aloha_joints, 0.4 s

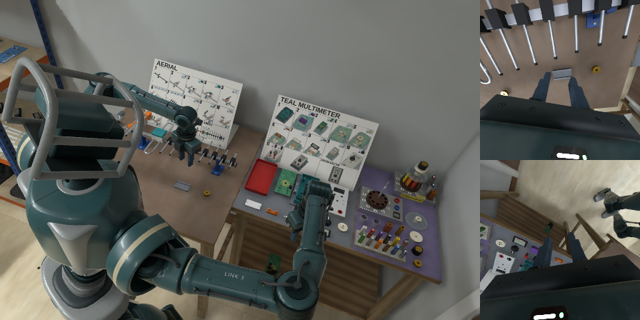R joints 110 66 -110 96 98 -88 141, 461 -381 182, 0 0 -100, -92 39 0, 32. L joints 93 36 -99 102 91 -83 67, 453 136 118, -1 0 -100, 4 -100 -1, 36. Torso joints 430. Base. Camera -141 -558 1056, 57 42 -71, 68 -73 11
[1.618, 0.634, -1.723, 1.776, 1.586, -1.447, 1.175, 0.32, 1.925, 1.152, -1.922, 1.669, 1.710, -1.533, 2.456, 0.29, 0.430, 0.000, 0.000, 0.000]

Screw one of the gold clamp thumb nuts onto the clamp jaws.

[1.521, 0.377, -1.764, 1.603, 1.516, -1.363, 1.550, 0.32, 1.926, 1.153, -1.922, 1.670, 1.711, -1.533, 2.456, 0.29, 0.431, 0.000, 0.000, 0.000]
